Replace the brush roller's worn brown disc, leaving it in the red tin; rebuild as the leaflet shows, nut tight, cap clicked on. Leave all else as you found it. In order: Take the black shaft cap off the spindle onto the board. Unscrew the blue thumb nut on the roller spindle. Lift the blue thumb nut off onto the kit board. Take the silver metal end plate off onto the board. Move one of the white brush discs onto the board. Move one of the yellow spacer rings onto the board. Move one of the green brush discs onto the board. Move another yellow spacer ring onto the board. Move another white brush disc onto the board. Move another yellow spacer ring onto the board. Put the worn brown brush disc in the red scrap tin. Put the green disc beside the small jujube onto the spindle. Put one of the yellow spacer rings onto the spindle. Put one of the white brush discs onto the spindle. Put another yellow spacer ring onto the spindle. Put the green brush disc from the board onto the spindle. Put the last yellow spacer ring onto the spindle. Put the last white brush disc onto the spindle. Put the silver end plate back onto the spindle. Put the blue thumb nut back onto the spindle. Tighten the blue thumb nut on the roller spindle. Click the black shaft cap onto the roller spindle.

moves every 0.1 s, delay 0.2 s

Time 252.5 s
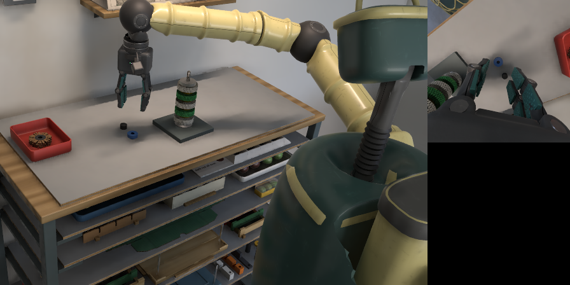C531 R467662553500600500400500502048e582617586

R500519499500482500500e499514505
R500520499500482500500e499515505
R500520500500483500500e499515504
R500520500500484500500e499514504
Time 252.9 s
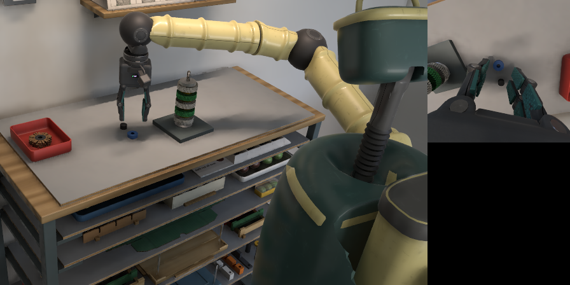C531 R467670553500600500403500476048e581624588

R500516500500486500500e499512503
R500512500500488500500
R500508500500493500500
R500502500
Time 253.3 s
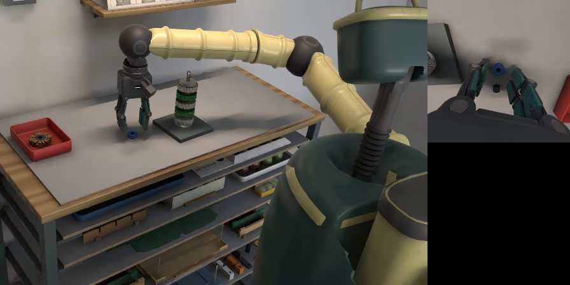C531 R467677553500600500410500457048e581628589

hold
hold
R500503500
R500506499
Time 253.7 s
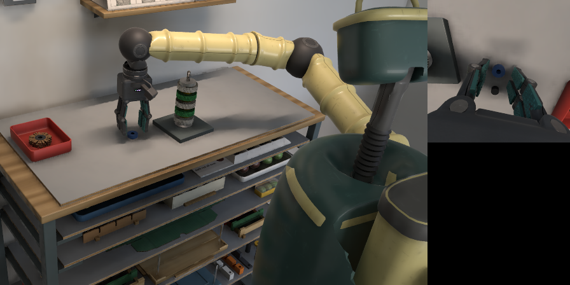C531 R467678553500600500411500454048e581629590

R500509499
R500510499
R500509500
R500506500e500506502
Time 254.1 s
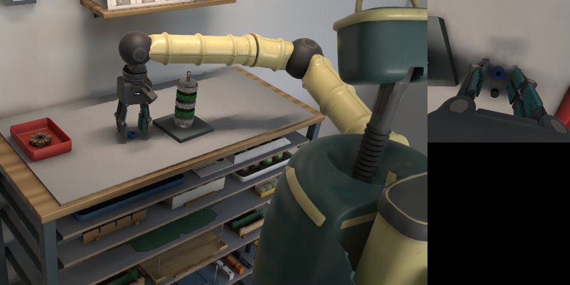C531 R467681553500600500411500454048e581630590

R500503500
hold
hold
R500500499500500500460
